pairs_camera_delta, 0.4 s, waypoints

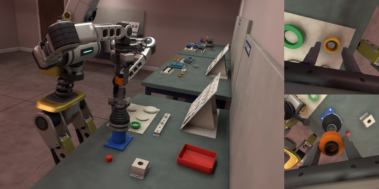R -92 -69 1027, -7 93 36, 65 31 -70, 53. L -131 126 1299, -6 93 35, -94 -18 29, 52. Base. Camera 632, 7 -93 -35

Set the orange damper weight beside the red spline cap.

R: position x=+1 y=-16 z=-6 rotation rx=+0.0 ry=+0.1 rz=+0.0 grip=-10 | L: position x=+0 y=+0 z=+0 | base forward=+0 left=+0 turn_left=+0.0
